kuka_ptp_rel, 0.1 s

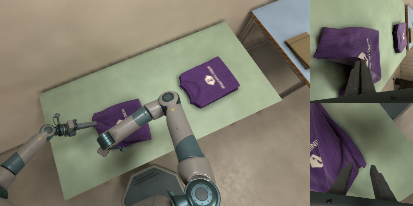R joints 66 15 -94 116 -122 82 67, 445 63 135, 9 18 -98, -58 81 10, 45. L joints 70 42 -103 84 -42 38 4, 617 108 125, 0 -78 -62, -1 -62 78, 3. Torso joints 854. Base. Camera 214 -159 1234, 31 -11 -94, -41 -91 -3

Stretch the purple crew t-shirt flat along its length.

R: PTP_REL {A1 -0.23, A2 -0.67, A3 0.42, A4 -0.90, A5 0.62, A6 1.22, A7 2.69}
R: GRIP(47.9)
L: PTP_REL {A1 1.97, A2 -1.51, A3 -1.17, A4 -0.78, A5 -0.92, A6 0.45, A7 2.25}
L: GRIP(0.1)
